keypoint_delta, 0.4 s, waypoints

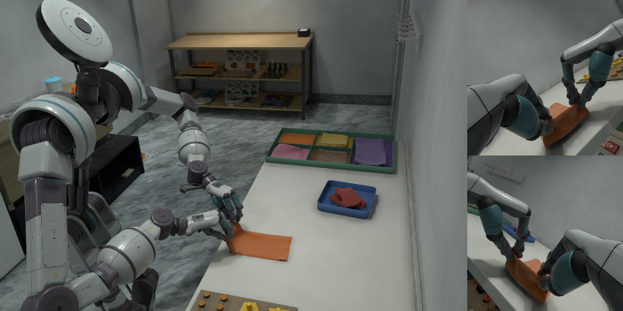R -99 957 1249, 54 82 17, 82 -56 9, 0, tips 20 48 154, 31 64 156, 5 61 154. L -70 954 1343, 37 82 -44, -64 57 52, 0, tips 21 -47 154, 29 -64 155, 6 -62 154. Base. Camera 1024, -3 45 89, 100 7 0

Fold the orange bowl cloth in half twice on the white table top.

R532476489472512509474516508t503517494i498485495m501495498 L533479491471511508473515507t502480493i499514495m500505497 B500500500
